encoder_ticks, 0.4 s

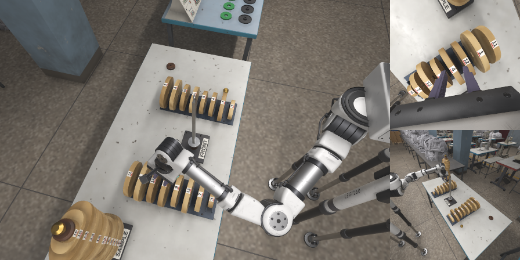R joints -67 73 75 92 -61 -97 90, 787 248 200, 19 15 -97, 94 -33 13, 36. Torso joints 672. Base. Camera 604 469 1057, 12 -47 -88, -97 -25 1
1282,2876,2904,3098,1355,940,3075,36,672,0,0,2048

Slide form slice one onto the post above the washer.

1454,2904,2842,2798,1308,933,3024,36,672,0,0,2048
